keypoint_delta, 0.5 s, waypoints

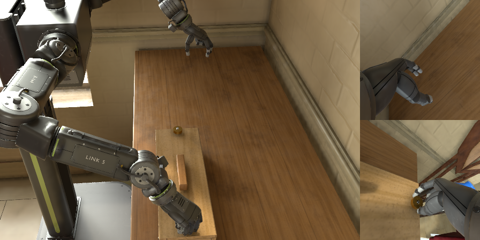R 15 782 569, 0 100 1, 92 0 -38, 4, tips -1 28 104, 27 52 105, 6 38 58, -8 35 52, -18 34 46. L 65 701 1288, 0 100 0, -100 0 5, 60, tips 12 -3 104, 20 -75 106, 6 -76 105, -8 -34 55, -18 -33 50. Base. Camera 893, 0 62 78, 100 0 0

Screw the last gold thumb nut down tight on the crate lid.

R500500500503500498495500501t512504499i492494498m500500499r500500500l500500500 L500500500495500500504500500i500500500m500500500r500500500l500500500 B500500500
